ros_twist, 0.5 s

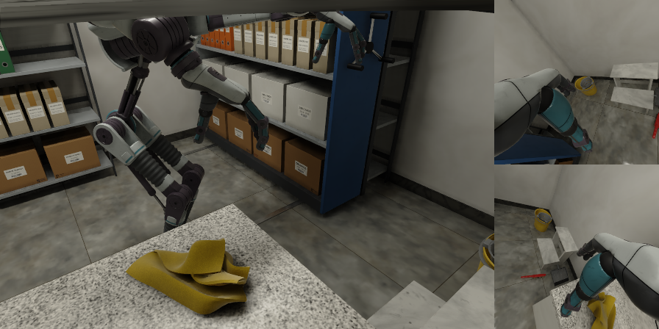R 507 -639 1047, 0 0 -100, 100 0 0, 119, tips 21 -14 152, 30 130 154, 6 130 155. L 768 -112 1120, 0 0 -100, -100 0 0, 119, tips 22 14 152, 30 -130 154, 6 -130 154. Camera 670 -1273 1339, -17 86 -48, 98 18 -3

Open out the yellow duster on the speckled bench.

right_twist: {linear: {x: -0.019, y: -0.087, z: -0.025}, angular: {x: 0.00, y: 0.00, z: -0.26}}
right_gripper: {position: 0.101}
right_thumb: {thumb_x: 0.000, thumb_y: 0.025, thumb_z: 0.003}
right_index: {index_x: 0.000, index_y: -0.025, index_z: 0.002}
right_middle: {middle_x: 0.000, middle_y: -0.025, middle_z: 0.000}
left_twist: {linear: {x: 0.000, y: 0.000, z: -0.001}, angular: {x: 0.00, y: 0.00, z: 0.00}}
left_gripper: {position: 0.119}
left_thumb: {thumb_x: 0.000, thumb_y: 0.000, thumb_z: 0.000}
left_index: {index_x: 0.000, index_y: 0.000, index_z: 0.000}
left_middle: {middle_x: 0.000, middle_y: 0.000, middle_z: 0.000}
